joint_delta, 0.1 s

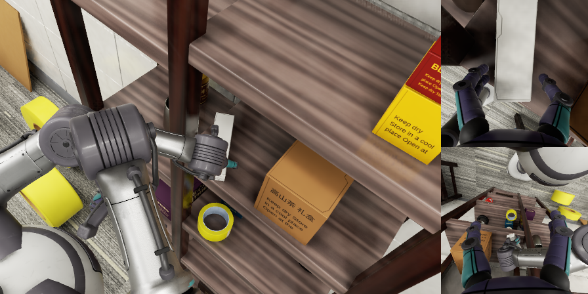R joints 166 25 73 87 -22 -111 -43, 173 -88 242, 0 0 -100, -31 95 0, 83, tips 0 -50 96, 8 49 97, -8 49 97. L joints 124 -16 52 58 115 70 6, 434 -41 22, 46 17 -87, 52 -85 11, 63, tips 0 37 96, 8 -37 97, -8 -37 97. Torso joints 494. Camera 67 -277 705, 49 31 -82, 65 -75 10

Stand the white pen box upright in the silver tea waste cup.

L500501500505499498503488t500493500i500507500m500507500
